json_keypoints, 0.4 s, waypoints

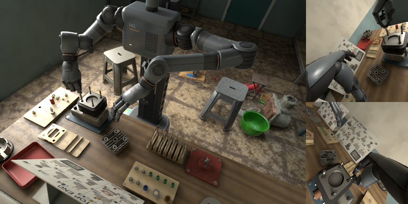R 500 -143 217, -6 6 -100, 90 43 -3, 0, tips 17 35 124, 24 57 125, 6 44 69, -13 41 62. L 503 141 244, 0 0 -100, -83 56 0, 96, tips 16 29 114, 31 -122 114, 6 -122 115, -20 -122 112. Base. Camera 947 400 832, -65 -24 -72, -43 90 9
{"right": {"points": [507.1, -150.2, 336.7, 491.1, -147.6, 217.4, 509.1, -139.0, 216.8], "thumb": [16.8, 35.1, 123.7], "index": [24.3, 56.6, 125.5], "middle": [5.6, 44.0, 69.4], "ring": [-13.3, 41.1, 61.6]}, "left": {"points": [502.9, 141.1, 364.0, 454.9, 173.8, 244.1, 551.2, 109.1, 244.0], "thumb": [16.4, 29.0, 113.7], "index": [30.8, -121.8, 113.7], "middle": [5.6, -122.2, 114.9], "ring": [-19.6, -122.1, 111.5]}, "base": [0.0, 0.0, 0.000]}

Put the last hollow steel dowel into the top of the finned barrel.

{"right": {"points": [510.7, -149.9, 331.1, 494.9, -147.1, 211.8, 513.0, -138.5, 211.3], "thumb": [17.6, 40.2, 122.6], "index": [23.4, 51.0, 123.6], "middle": [5.6, 44.0, 69.3], "ring": [-13.2, 41.2, 61.6]}, "left": {"points": [502.9, 141.3, 364.0, 454.9, 174.0, 244.1, 551.2, 109.4, 244.0], "thumb": [16.5, 28.9, 113.8], "index": [31.1, -121.6, 113.8], "middle": [5.6, -121.7, 115.2], "ring": [-19.7, -121.8, 111.3]}}
